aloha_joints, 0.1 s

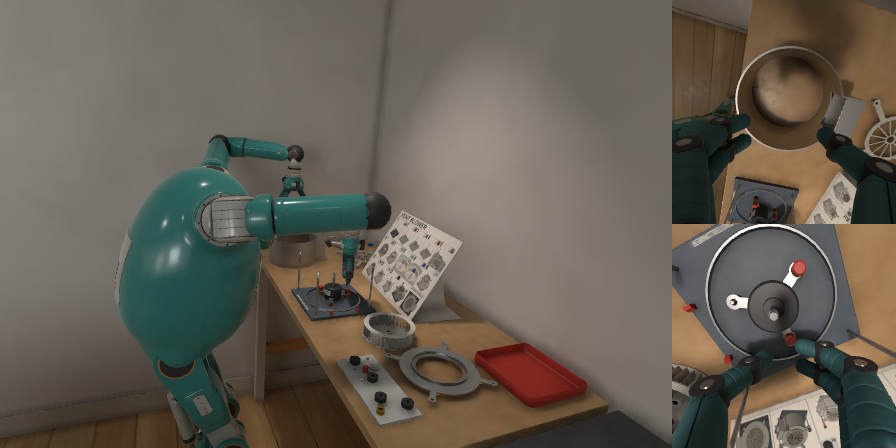R joints 103 40 -87 99 93 -73 12, 450 -14 96, 5 6 -100, 38 92 8, 22, tips 0 -20 146, 12 19 146, -12 19 146. L joints 97 105 -80 113 -74 88 42, 379 419 217, 0 1 -100, 98 21 1, 68, tips 0 43 145, 12 -42 147, -12 -42 147. Torso joints 468. Base. Camera -115 -1180 615, 39 89 -25, 92 -38 8
[1.699, 1.830, -1.388, 1.977, -1.284, 1.528, 0.726, 0.54, 0.000, 0.043, 0.145, 0.012, -0.042, 0.147, -0.012, -0.042, 0.147, 1.797, 0.702, -1.515, 1.729, 1.619, -1.270, 0.214, 0.18, 0.000, -0.020, 0.146, 0.012, 0.019, 0.146, -0.012, 0.019, 0.146, 0.468, 0.000, 0.000, 0.000]

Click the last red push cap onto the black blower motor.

[1.699, 1.829, -1.388, 1.977, -1.284, 1.528, 0.728, 0.54, 0.000, 0.043, 0.145, 0.012, -0.042, 0.147, -0.012, -0.043, 0.147, 1.826, 0.830, -1.483, 1.867, 1.665, -1.317, 0.331, 0.18, 0.000, -0.020, 0.146, 0.012, 0.019, 0.146, -0.012, 0.020, 0.146, 0.468, 0.000, 0.000, 0.000]
